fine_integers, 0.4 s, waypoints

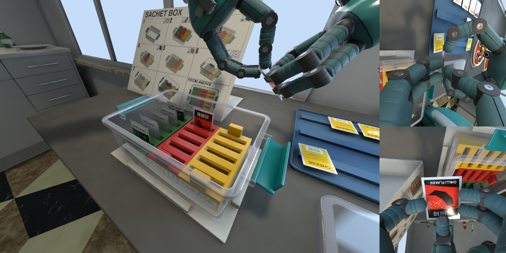R 452 -45 137, 10 67 -73, -99 15 0, 39, tips 0 -29 129, 12 27 130, -12 27 130. L 457 -21 161, -14 -72 -68, -12 -67 73, 0, tips 0 9 145, 12 -7 146, -12 -7 147. Base. Head 15 35. Camera 193 23 210, 79 21 -58, 26 -97 0
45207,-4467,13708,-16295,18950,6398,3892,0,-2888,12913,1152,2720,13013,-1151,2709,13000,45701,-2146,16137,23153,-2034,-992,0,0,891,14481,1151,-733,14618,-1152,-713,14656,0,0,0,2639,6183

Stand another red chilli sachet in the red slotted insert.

45207,-4467,13908,-16304,18958,6394,5064,0,-3483,13137,1152,3329,13249,-1151,3318,13236,45707,-2235,16208,23152,-1982,-962,0,0,91,14182,1152,-92,14402,-1151,35,14313,7,8,1,2647,6153
